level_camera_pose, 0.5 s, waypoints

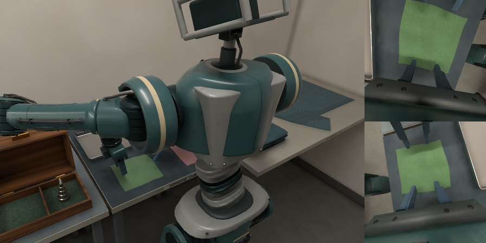R -82 665 864, -43 86 -27, -56 -2 83, 44. L -194 674 789, 15 98 9, 54 0 -84, 45. Base. Camera 718, 2 51 86, 100 -5 0
R479666466457586473444498583044 L451668447515598509554500416045 B500500500

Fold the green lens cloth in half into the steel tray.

R479670464456585472446500584044 L452670447515598510554500416045
